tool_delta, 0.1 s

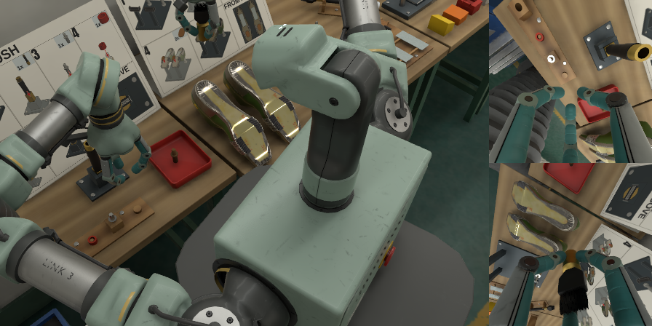R -98 655 904, 0 100 1, -64 -1 77, 21, tips 0 -16 147, 15 9 146, -18 10 147. L -247 764 594, 0 100 1, -68 -1 73, 24, tips 0 21 146, 17 -10 146, -17 -10 146. Base. Camera 895, -1 78 62, 100 1 0

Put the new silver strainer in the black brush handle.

R500500500500500500485t499502499i494500498m510495496 L548488520501500500497t500499499i498501499m502501499
